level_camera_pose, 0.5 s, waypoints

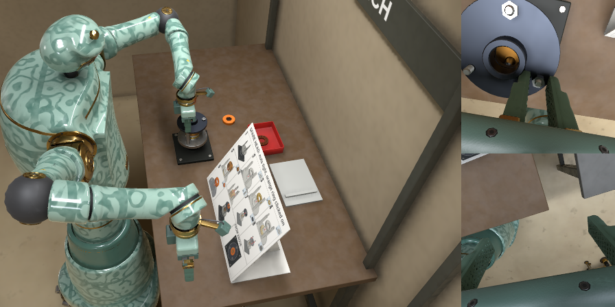R -59 971 543, 1 100 0, 13 0 -99, 110. L -102 1130 1145, 0 100 0, 18 0 -98, 20. Base. Camera 1290, 3 74 67, 100 -5 0
R485743386501600500513500401110 L474783536500600500518500402020 B500500500

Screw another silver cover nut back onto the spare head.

L474783536500600500554500416009
